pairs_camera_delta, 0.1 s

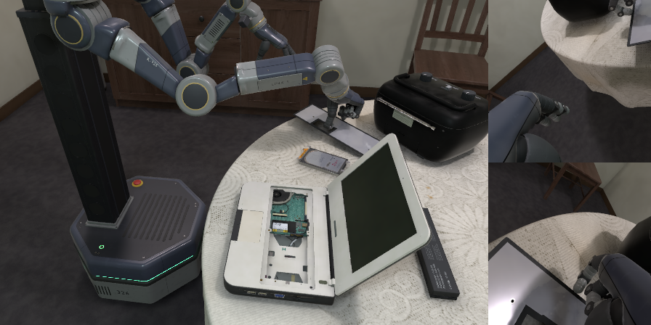R 257 -104 1040, 0 81 59, 71 -41 57, 30, tips 16 16 108, 16 76 108, 6 45 63, -10 43 56, -22 41 51. L 96 -303 1212, 0 80 59, -99 -8 10, 96, tips 15 12 123, 21 -106 124, 4 -106 125, -13 -107 122, -28 -104 102. Camera 555, 0 -80 -59

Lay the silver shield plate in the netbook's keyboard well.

R: position x=-1 y=-6 z=-4 rotation rx=-1.0 ry=+0.9 rz=+0.0 grip=-15 thumb thumb_x=+1 thumb_y=+15 thumb_z=-4 index index_x=+2 index_y=-14 index_z=-5 middle middle_x=+0 middle_y=+0 middle_z=+0 ring ring_x=+0 ring_y=+0 ring_z=+0 little little_x=+1 little_y=-1 little_z=+0 | L: position x=+0 y=+0 z=+0 rotation rx=+0.0 ry=+0.0 rz=-0.1
